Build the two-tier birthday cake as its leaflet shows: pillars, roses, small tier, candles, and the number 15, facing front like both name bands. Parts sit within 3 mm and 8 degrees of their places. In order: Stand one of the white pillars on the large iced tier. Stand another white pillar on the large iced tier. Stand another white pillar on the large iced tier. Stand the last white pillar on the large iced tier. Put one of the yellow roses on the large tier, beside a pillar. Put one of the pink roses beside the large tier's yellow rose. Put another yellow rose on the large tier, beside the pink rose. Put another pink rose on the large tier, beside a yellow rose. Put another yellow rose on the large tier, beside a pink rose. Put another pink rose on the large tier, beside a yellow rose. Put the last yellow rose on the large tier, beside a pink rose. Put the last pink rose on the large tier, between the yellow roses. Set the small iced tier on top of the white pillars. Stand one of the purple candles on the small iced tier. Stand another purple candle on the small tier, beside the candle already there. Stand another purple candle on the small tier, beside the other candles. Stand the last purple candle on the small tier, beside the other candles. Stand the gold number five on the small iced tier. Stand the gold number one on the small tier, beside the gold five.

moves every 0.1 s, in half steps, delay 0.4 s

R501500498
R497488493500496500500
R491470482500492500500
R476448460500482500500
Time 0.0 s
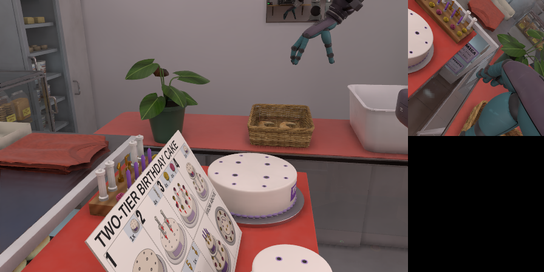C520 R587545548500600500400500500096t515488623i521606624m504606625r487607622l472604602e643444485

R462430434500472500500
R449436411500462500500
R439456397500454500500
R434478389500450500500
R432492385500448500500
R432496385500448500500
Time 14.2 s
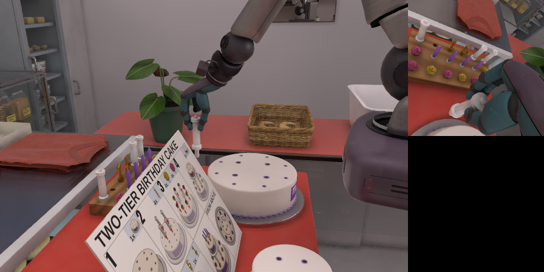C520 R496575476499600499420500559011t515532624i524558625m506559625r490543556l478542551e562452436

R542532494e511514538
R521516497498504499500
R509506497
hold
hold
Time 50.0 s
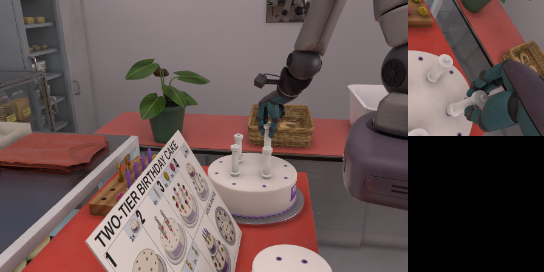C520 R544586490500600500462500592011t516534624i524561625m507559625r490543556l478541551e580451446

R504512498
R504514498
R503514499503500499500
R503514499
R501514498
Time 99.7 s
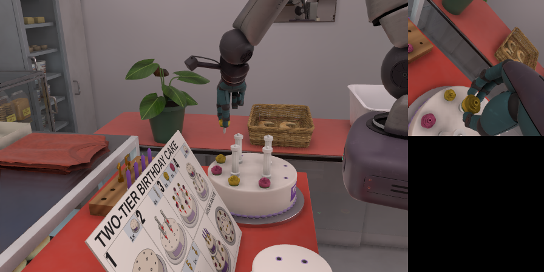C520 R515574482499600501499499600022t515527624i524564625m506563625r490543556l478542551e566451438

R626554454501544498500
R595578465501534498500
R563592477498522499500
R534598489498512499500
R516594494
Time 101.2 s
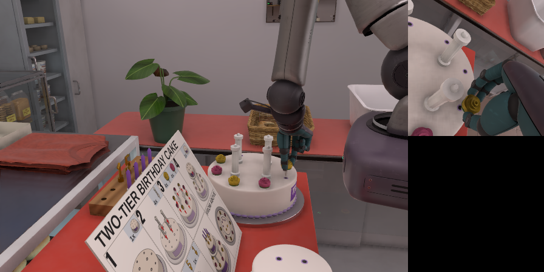C520 R552599468500600500545500589022t515527624i524564625m506563625r490543556l478542551e553461445

R505508503
R505512503
R503512502
R504512501
R503512499
R503512499
R503512499
R503514499
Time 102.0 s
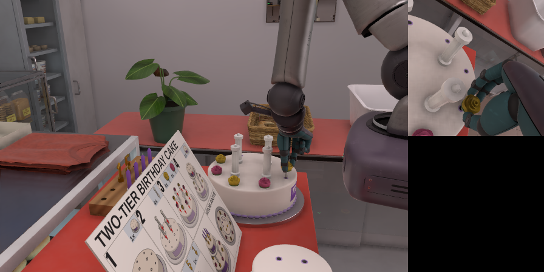C520 R553601468500600500545500589022t515527624i524564625m506563625r490543556l478542551e552462447

R503514499
R503512499
R501512498
R501512498
R501514498t500513497i499492498m500493497
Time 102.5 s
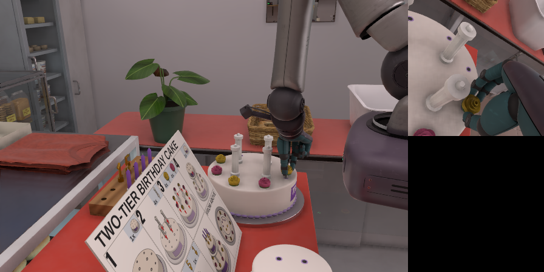C520 R553603468500600500545500590022t515527624i524564625m506563625r490543556l478542551e549465449

R503512499
hold
hold
R503500499
hold
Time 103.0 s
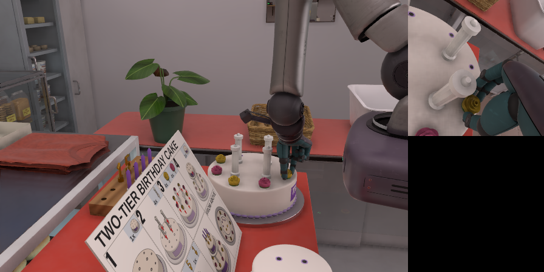C520 R553606468500600500545500589022t515526624i524564625m506563625r490543556l478542551e547468450

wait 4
R503498499t501510498i499495499m500496499
Rt500503500i500499500m500499500
R503496499t500499500i500501500m500501500
R503492499t500497500i500503500m500503500
R503482499t500495500i500507500m500506500
R502464501t500492500i500510500m500510500r500498503l500499501
R502434501t500497500i500507500m500508500r500498507l501498505
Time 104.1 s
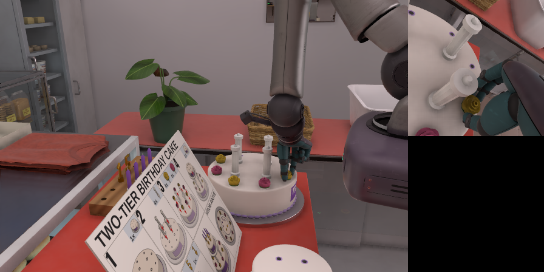C520 R553607468500600500545500589024t515525625i524564626m506563625r490543556l478542551e547468451

R500406500m500504500r500498506l500499504
R496390502r500500502l500499503
R483390508500496500500r500500502l501499504
R456416523500490500500r500500502l501499504
R426446540500484500500
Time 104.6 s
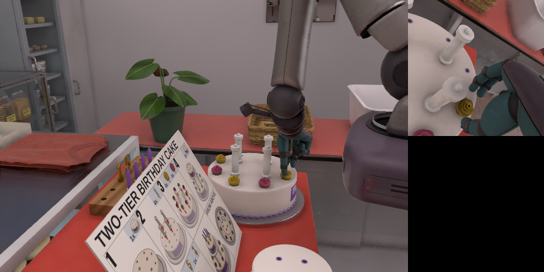C520 R553600469500600500545500589041t515518625i524574626m506574625r490541561l478540554e551463447

R401472555500480500500r500500502
R389488563500476500500r500500502
R382496566500474500500
R380498565499474502500
R379498566499474502500
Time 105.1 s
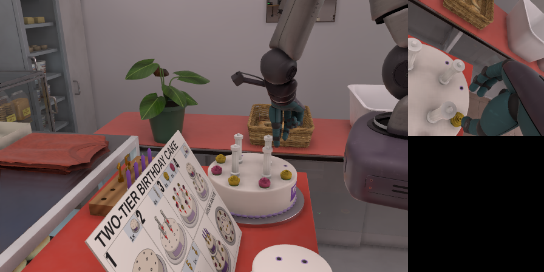C520 R545583472500600500540499592040t515519624i524574626m506574625r490540564l479539559e567449434

R379498566501474503500
R381498567502474501500
R382498566502474501500
R382500566502474501500
R380504565501476503500
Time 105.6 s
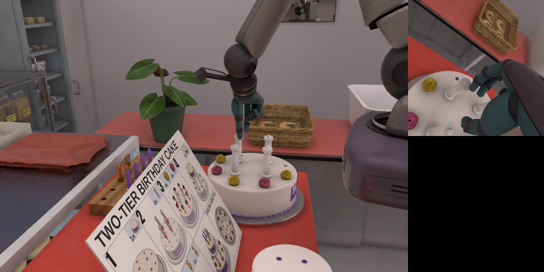C520 R521582486500600500523500597040t515519624i524574626m506574625r490540566l479539559e561454440

R383520564501476503500
R386538563501476503500
R390558561502476501500
R392572558502476501500
R397580554502478501500
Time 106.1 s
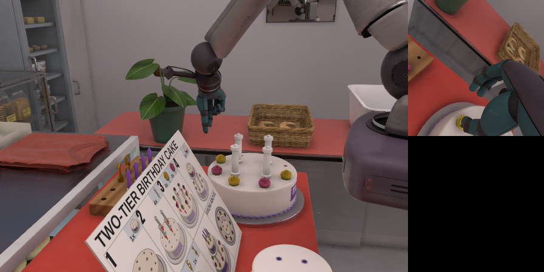C520 R497582499500600500506500600040t515519624i524574626m506574625r490540566l479539559e553463449

R406578551502480501500
R427562541502484501500
R452542526
R475522512501494503500
R489510505
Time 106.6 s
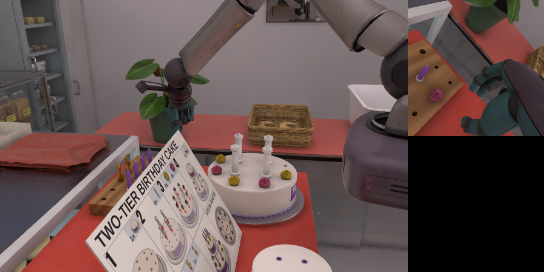C520 R475595511501600500490500599040t515519624i524574626m506574625r490540566l479539559e542480460

hold
hold
hold
hold
R502526497
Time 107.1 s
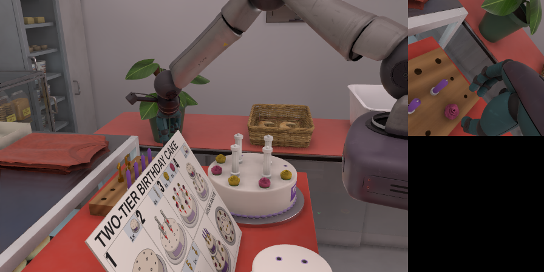C520 R467602515500600500484500599040t515519624i524574626m506574625r490540566l479539559e537492464

R501554496
R501578496
R499582497
R504574498500500500500
R504558498
R504540498
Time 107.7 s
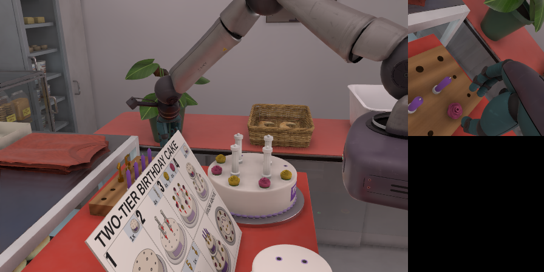C520 R466607515500600500484500599040t515519624i524574626m506574625r490540566l479539559e536494464

R501524498
hold
hold
R503502499
R503500499t500506500i500494500m500495500
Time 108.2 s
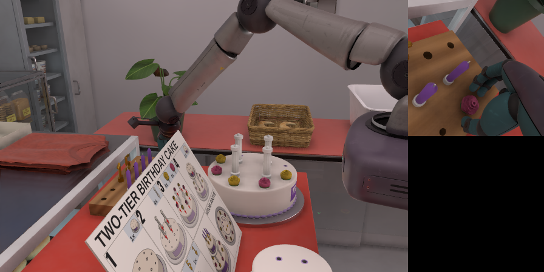C520 R466620515500600500484500599040t515519624i524574626m506574625r490540566l479539559e532504465

hold
Rt500505500i500494500m500495500
Rt500505500i500494500m500495500
Rt500504500i500494500m500495500
Rt500505500i500494500m500495500
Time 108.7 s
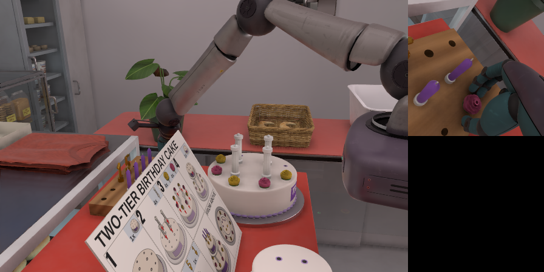C520 R466621515500600500484500599034t515522625i524571626m506571625r490540566l479539559e531505465

Rt501504499i499498499m500499499
Rt501510497i499496498m500497498r500500498l500500499
Rt502515496i499494498m500495498r500500497l501500497
Rt502515496i499492498m500494498
R503496499m500493498r500500497l501501497
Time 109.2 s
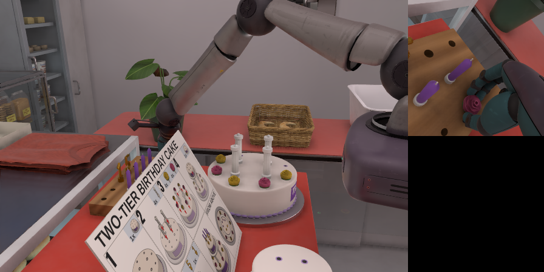C520 R466621515500600500484500599024t515526625i524565626m506566626r490540566l479539559e531505465

R503484499t501514496i498491497r500500497
R503464499l500500498
R503432499r500500497l500500498
R507402497e525430491
R527384492i499492498r500501497l500501498
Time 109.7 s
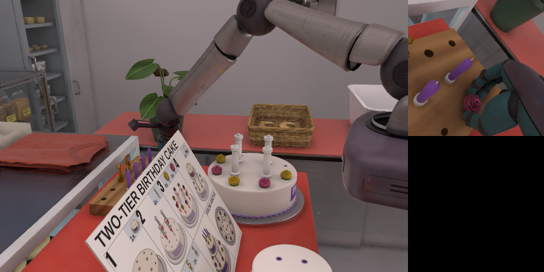C520 R466621515500600500484500599023t515528624i524565626m506566625r490540563l479539556e531505465

R549378484498502499500
R575382478
R591388472r499501499l500501499
R602394469500502500500
R606398467500504500500
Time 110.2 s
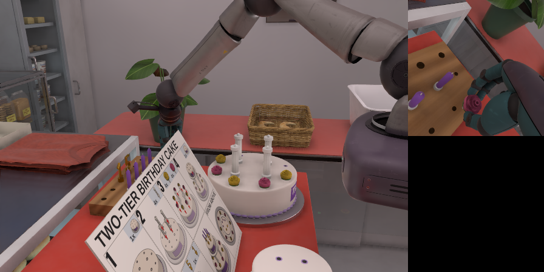C520 R468605515500600500484500599022t514528624i524565625m506565625r490541558l479540553e535495464

R610406465t502514496r500501499
R616418462498504499500
R625442460
R631466458498504499500
R636486458
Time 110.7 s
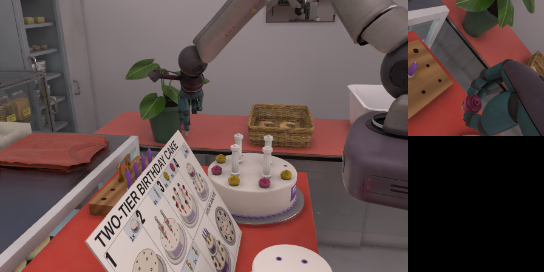C520 R486583509499600500486500599022t514528624i524565625m506565625r490542557l478541552e550472458

R637494456500504500500
R637498456500504500500
R639500458
R637500456498504499500
R637500456498504499500
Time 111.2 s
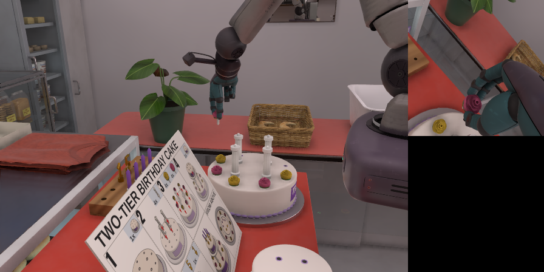C520 R511574501500600500488500599022t515528624i524565625m506565625r490542556l478541551e566456448

R635506455498504499500
R631516458499504497500
R611542466499504497500
R583566473
R549586484
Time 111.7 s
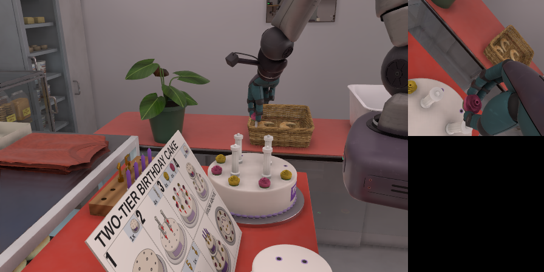C520 R538574493499600500490500600022t515528624i524565625m506565625r490542556l478541551e577448436

R523594491
R508594496
R501586496
R499564497
R499540497
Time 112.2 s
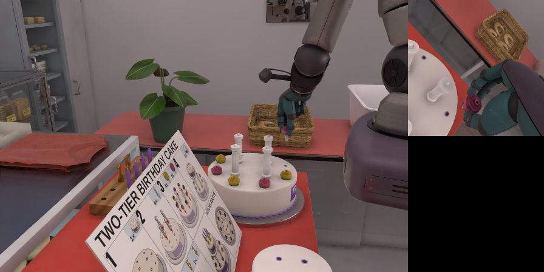C520 R556585488501600500492500600022t515528624i524565625m506565625r490542556l478541551e581448440

hold
hold
hold
hold
hold
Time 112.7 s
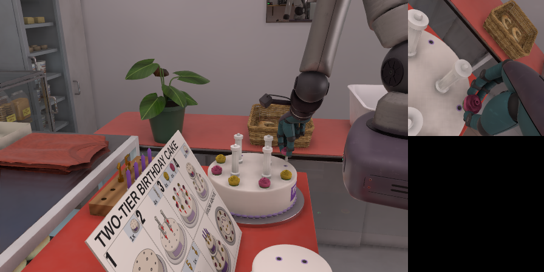C520 R556599487501600500492500600022t515528624i524565625m506566625r490542556l478541551e578460460

R502504501
R501508503
R501512503
R501514503
R500514500e506516521
R501514498e506516521
R501512498t503514497m500493497e504516519
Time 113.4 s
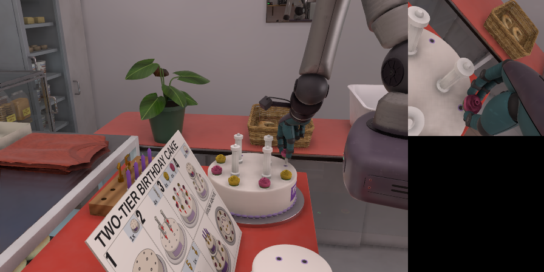C520 R556600487501600500492500600022t515528624i524565625m506566625r490542556l478541551e577462462

R503512499e501514517
R501512498e497514515
R501514498e497514515
R501514498e497516515
R503512499e497514515
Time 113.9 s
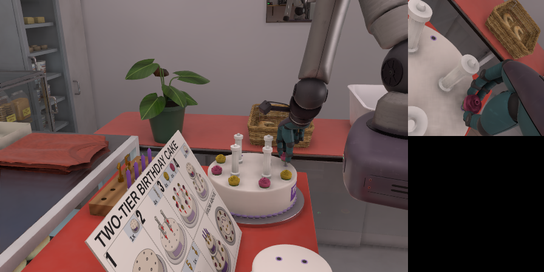C520 R556603488501600500492500600022t515528624i524565625m506565625r490542556l478541551e578465465

R503512499e498514513
R503512499e496514514
R501512498e497514512
R500508500e497510508
Re499506504
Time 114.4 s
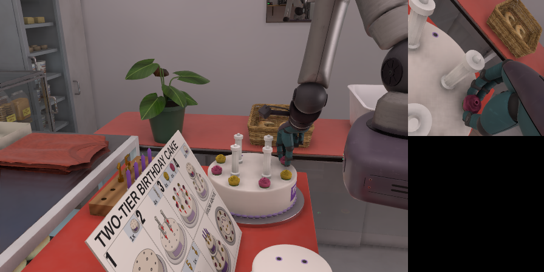C520 R556605488501600500492500600022t516527625i524564625m506565625r490542556l478541551e577468468

R501498498
hold
Rt501515496
hold
hold
hold
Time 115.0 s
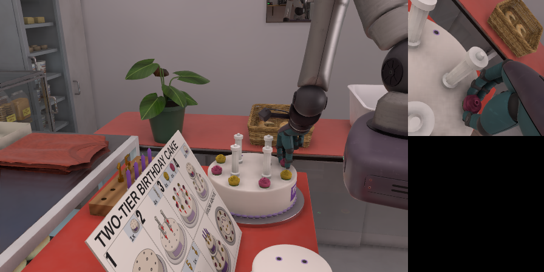C520 R556607488501600500492500600022t516527625i524564625m506565625r490542556l478541551e577470470

Rt501514496i499493498m500494498
Rt500507498i499497499m500497499
R503498499t500499500i500501500m500501500
R503496499t500498500i500502500m500502500
R501492498t500496500i500504500m500504500
R501480498t500492500i500509500m500509500r500499502l500499502
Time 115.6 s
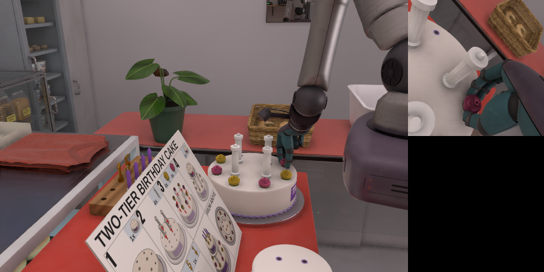C520 R556607488501600500492500600022t515527625i524564625m506565625r490542556l478541551e577469470

R501462498t500494500m500507500r500499504l501497503
R501430498t500497500i500504500m500504500r500497505l500498505
R503400499r500499506
R501384498l500500503
R495388497499502502500r500501503
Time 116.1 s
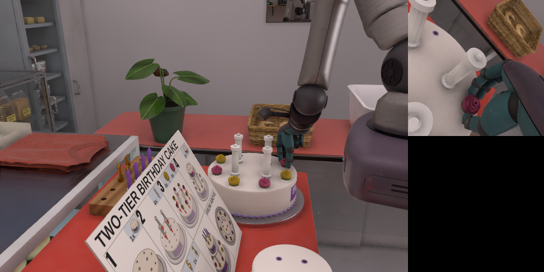C520 R556606488501600500492500600033t515522625i524570626m506570625r490542557l478541552e577468469

R468416493499508502500r500500502l501500502
R438450492501514503500r500500502e475474433
R401476490501520503500l500500502e452498475
R379492487500524500500l500500501e437514501
R365498483498528499500e428524515
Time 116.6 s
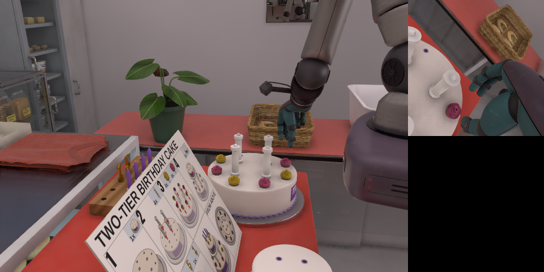C520 R556590488501600500492500600040t515519624i524574626m506574625r490540564l478539557e580452447

R360500479498530499500
R359500478498530499500
R360500476499530502500
R360500476499530502500
R360500476499530502500
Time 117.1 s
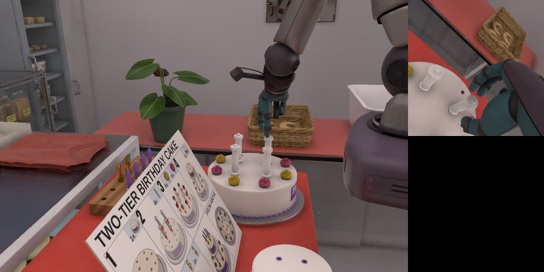C520 R538582486500600501506499600040t515519624i524574626m506574625r490540566l478539560e571450440

R359500478500530500500
R359502481500530500500
R361514482500530500500
R364530481499530502500
R368552482499528502500
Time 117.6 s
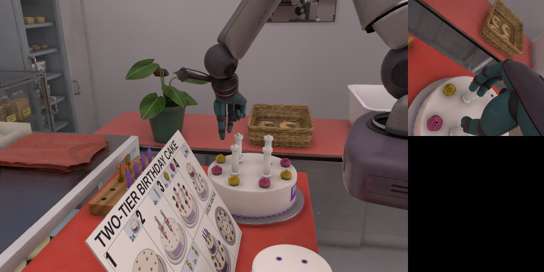C520 R509582483500600500526500597040t515519624i524574626m506574625r490540566l478539560e556459445

R372570482499528502500
R378580484500526500500
R385582486502524501500
R410566488502518501500
R436548491501514503500
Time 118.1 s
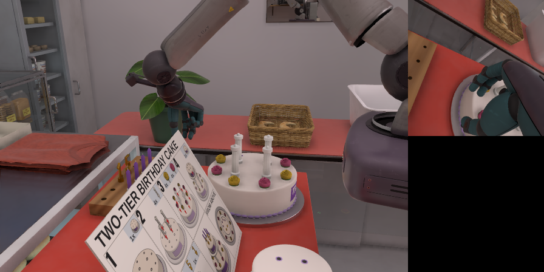C520 R481586479500600500546500589040t515519624i524574626m506574625r490540566l478539560e537475448

R467524495
R487510498
R497502501
hold
hold
